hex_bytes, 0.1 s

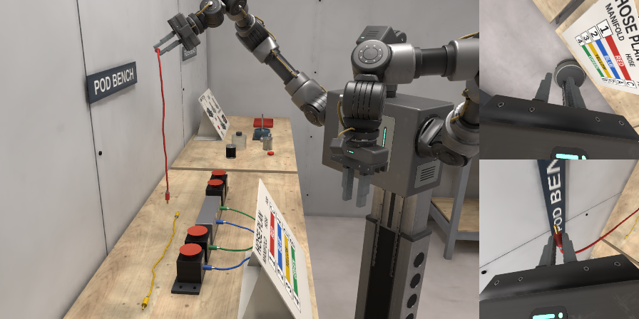R -253 92 1332, -79 53 -30, 53 84 11, 13. L 244 357 786, 0 100 0, -53 0 85, 28. Base. Camera 733, 0 33 94, 100 0 0

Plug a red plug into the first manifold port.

7FA7E87E6800800800FF2800800800800800800BE0800800800
